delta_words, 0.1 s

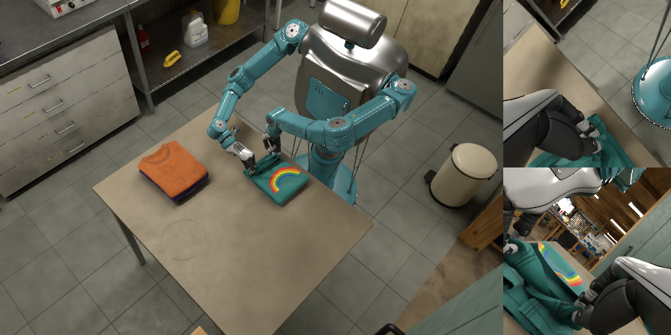R 36 1335 921, 35 87 -35, 62 -50 -61, 0, tips 15 32 124, 21 45 124, 4 46 125. L 138 1336 1018, 35 87 -35, 62 -50 -61, 0, tips 15 -37 125, 22 -52 126, 4 -52 125. Base. Camera 1381, 2 82 57, 100 -2 0

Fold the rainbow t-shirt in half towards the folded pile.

R away 1 tipaway 1 tipleft 1t503529488i497484491m501492494 L up 1 away 1 tipaway 1 tipleft 1t504467484i497522489m500508495
